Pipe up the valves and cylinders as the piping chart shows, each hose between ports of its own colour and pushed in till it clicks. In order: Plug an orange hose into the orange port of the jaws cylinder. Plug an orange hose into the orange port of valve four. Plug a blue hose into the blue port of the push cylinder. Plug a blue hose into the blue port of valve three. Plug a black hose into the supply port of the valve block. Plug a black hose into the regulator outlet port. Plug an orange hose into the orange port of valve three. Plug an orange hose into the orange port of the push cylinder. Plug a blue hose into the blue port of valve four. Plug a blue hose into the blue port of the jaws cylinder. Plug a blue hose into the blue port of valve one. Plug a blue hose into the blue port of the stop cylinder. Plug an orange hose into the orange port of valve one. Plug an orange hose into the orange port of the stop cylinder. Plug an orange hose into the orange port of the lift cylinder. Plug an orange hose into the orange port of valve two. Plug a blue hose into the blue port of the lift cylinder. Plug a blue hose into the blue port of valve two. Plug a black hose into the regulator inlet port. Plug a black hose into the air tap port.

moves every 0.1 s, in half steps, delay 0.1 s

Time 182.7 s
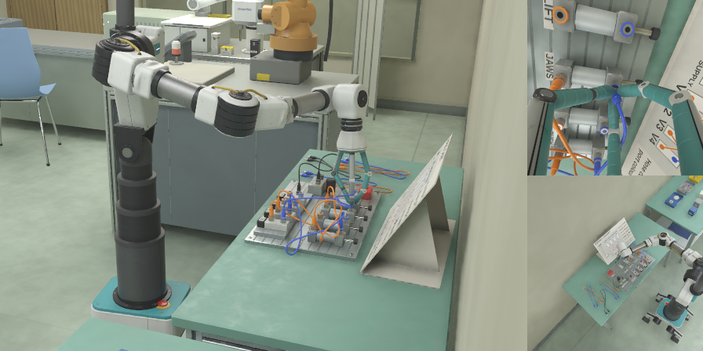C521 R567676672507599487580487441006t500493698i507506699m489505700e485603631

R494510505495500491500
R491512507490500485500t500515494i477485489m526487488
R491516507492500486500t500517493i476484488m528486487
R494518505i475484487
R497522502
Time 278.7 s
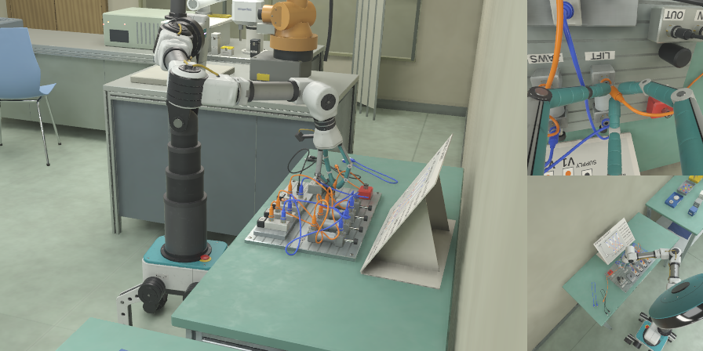C521 R557675697521596519571471565010t500487698i511505699m491504699e452594665

hold
hold
R497498502495500504500
R498498501490500510500
R500498503484500518500
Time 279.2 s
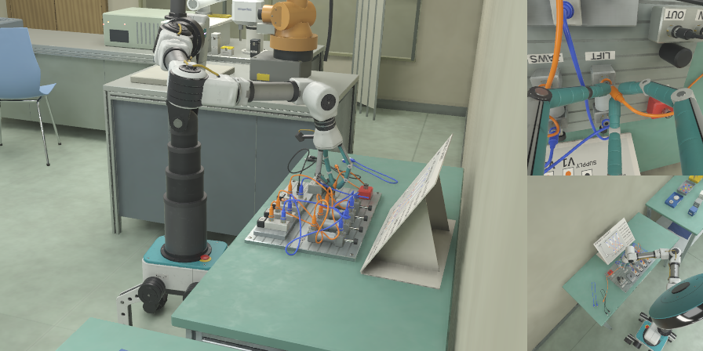C521 R557675696520596518571473565010t500487698i510505699m491504699e453595665

R500498503480500523500
R500498503475500527500
R498498501475500527500t500502500
R498498501482500519500
Rt500502500
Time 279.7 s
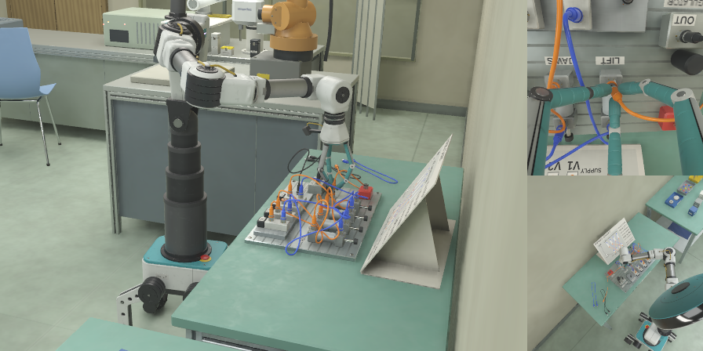C521 R556675696502600503574496568009t500489698i510505699m491504699e467595669

Ri493497498m507497498
hold
Rt500502499
Rt500504499i491495497m509495497
R498498497507500499500t500511496i483491493m517491493
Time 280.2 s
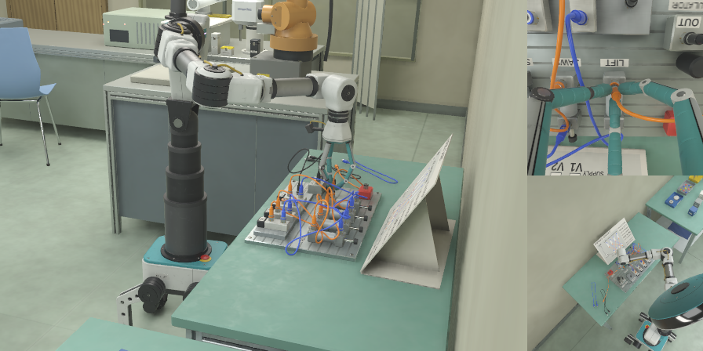C521 R556675695500600500574500568008t500489698i510505699m492505699e467595670

R497500492517500499500t500517493i475486488m525486488
R497506492t500517493i474486488m525486488
R498510497
R497510500503500500500
R496508501
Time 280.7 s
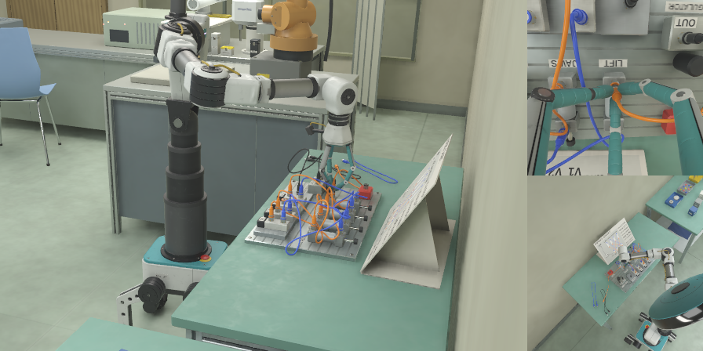C521 R556676695500600508574494567006t500492697i510505699m493505699e466596669

hold
hold
R494508502498500491500
R490508503499500483500
R488512501500500484500
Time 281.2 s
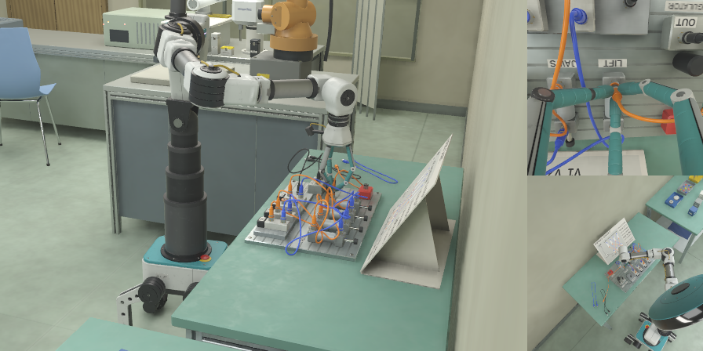C521 R556676695503600508574492567006t500492697i510505699m493505699e462596668

R491514502
R497520502
R497522502
hold
hold
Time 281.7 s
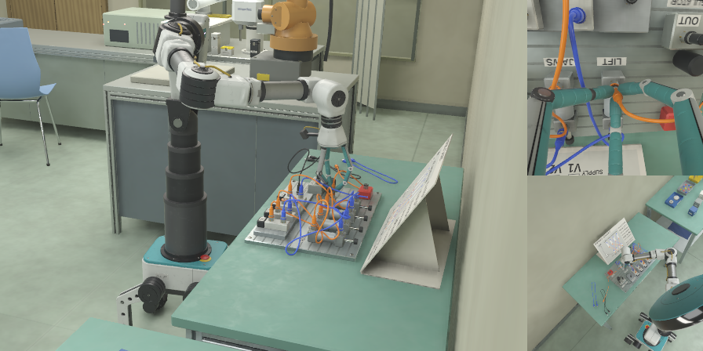C521 R556677695509599509573487567006t500493696i510505699m493505699e460596667

hold
hold
R497504502t500514495i475486488
R498498504500500500500t500509497i481490492m517489492
R498496504t500499501i494497498m504497498
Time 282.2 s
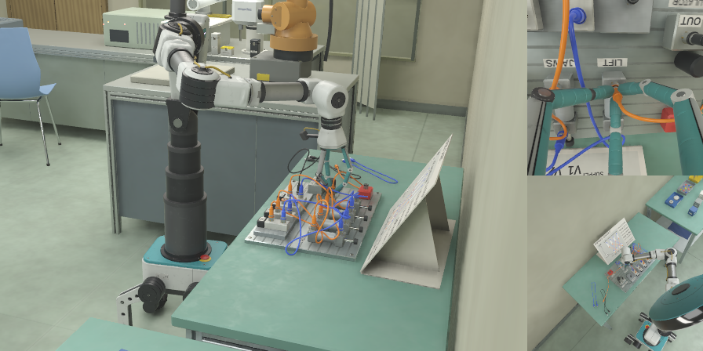C521 R555678695509599509573487567006t500492697i510505699m492505699e460596667

R498496504t500493503i503503501m495503501
R498494504t500492503i505503501m493504501
R500488503t500492502i505503501m493503501
R500472503t500497500i503502500m497501500e502488499
R498458504t500500499i500501500e498482497
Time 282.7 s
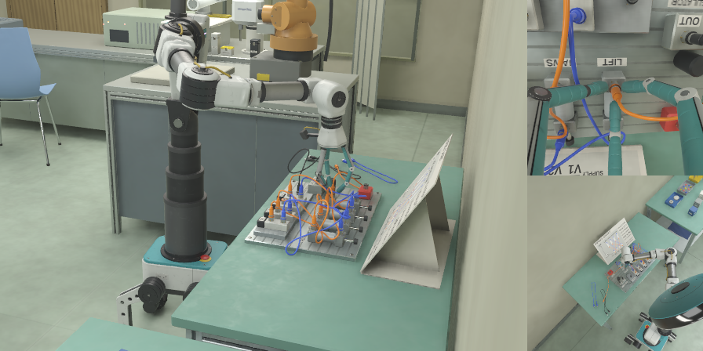C521 R556676695509599509573487567022t500482700i515508700m485508700e460595667

R498442504i499500500m501500500e498478497
R499428506
R502412522
R505404542
R507422561502512503500
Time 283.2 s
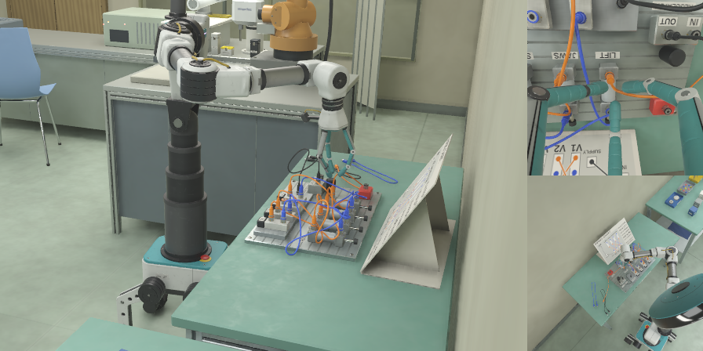C521 R556660698509599509573487567021t500483699i514509700m486508700e460590667

R509452569504526505500
R511476573508536507500
R511490573508542507500
R510494571509544508500e533498512
R510496571509544508500
